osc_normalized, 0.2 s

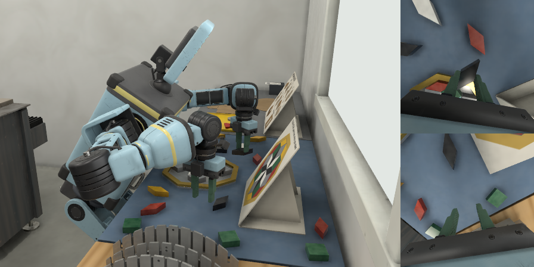R 365 -368 957, 0 0 -100, 94 -34 0, 41. L 436 110 928, 0 0 -100, 72 -69 0, 33. Base. Camera 534 -1294 1464, -18 93 -32, 98 19 1

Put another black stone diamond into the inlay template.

[0.000, 0.000, 0.000, 0.000, 0.000, 0.000, 0.25, -0.216, -0.190, -0.004, -0.002, -0.004, -0.010, 1.00, 0.000, 0.000, 0.000]
